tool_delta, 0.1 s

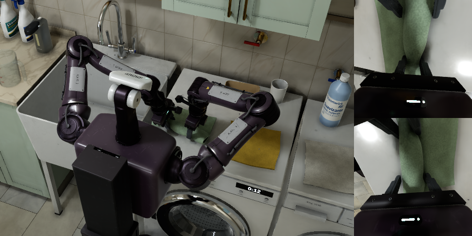R 88 1325 1264, -8 99 14, 45 -9 89, 66. L -11 1331 1310, 29 92 27, -42 38 -83, 34. Base. Camera 1361, 1 70 71, 100 -1 0

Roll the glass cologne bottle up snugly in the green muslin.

R500499504484501498500 L500500500500500500492 B500500500
